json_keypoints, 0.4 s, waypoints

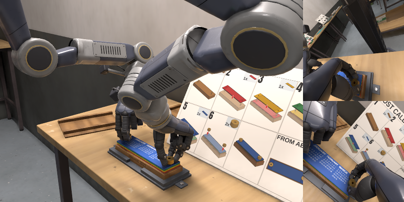R 380 -88 55, 0 1 -100, 99 12 0, 15, tips 15 31 124, 23 61 124, 5 61 125, -10 43 56, -22 42 51. L 378 88 57, 0 0 -100, 79 62 0, 15, tips 18 -30 124, 23 -59 124, 5 -60 124, -10 -43 56, -22 -42 51. Base. Camera -85 -575 441, 61 72 -33, 76 -65 -1
{"right": {"points": [380.3, -88.9, 175.3, 363.0, -90.3, 55.3, 397.9, -86.2, 55.3], "thumb": [15.2, 30.9, 124.3], "index": [23.5, 61.1, 124.5], "middle": [5.3, 61.1, 124.8], "ring": [-9.8, 43.1, 55.6], "little": [-22.0, 41.5, 50.9]}, "left": {"points": [377.8, 88.1, 176.5, 391.7, 98.3, 56.5, 364.5, 77.0, 56.5], "thumb": [17.8, -30.0, 124.3], "index": [23.5, -58.6, 124.4], "middle": [5.4, -60.5, 124.2], "ring": [-10.1, -43.4, 55.5], "little": [-21.9, -41.7, 51.0]}, "base": [0.0, 0.0, 0.000]}

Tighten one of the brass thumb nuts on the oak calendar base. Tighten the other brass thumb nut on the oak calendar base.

{"right": {"points": [383.2, -88.8, 175.0, 374.9, -84.0, 54.9, 392.6, -94.3, 55.1], "thumb": [17.1, 50.0, 118.1], "index": [22.4, 56.4, 123.3], "middle": [6.3, 53.8, 121.7], "ring": [-9.9, 43.3, 55.4], "little": [-21.4, 40.9, 50.9]}, "left": {"points": [378.4, 86.2, 176.7, 388.2, 86.9, 56.7, 367.8, 86.6, 56.8], "thumb": [13.8, -50.0, 117.3], "index": [22.7, -55.2, 123.3], "middle": [5.4, -56.0, 122.3], "ring": [-10.2, -43.7, 55.2], "little": [-21.2, -40.8, 51.3]}, "base": [0.0, -0.2, -0.001]}
